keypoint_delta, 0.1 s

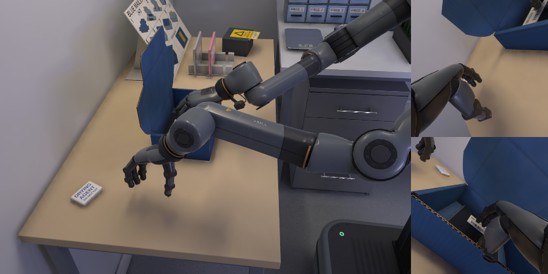R -56 661 883, -28 96 1, -96 -28 7, 53, tips 17 8 123, 26 78 124, 6 78 124, -15 78 121. L -143 635 609, -12 98 -17, 84 2 -54, 69, tips 16 -4 123, 27 -89 125, 6 -89 125, -16 -89 121. Base. Camera 699, -2 63 78, 100 3 0

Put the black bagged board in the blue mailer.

R499461506507498499514506497t500506500i500500500m500500501r500500500 L500500500t500500500i500500500m500500500r500500500 B500500500
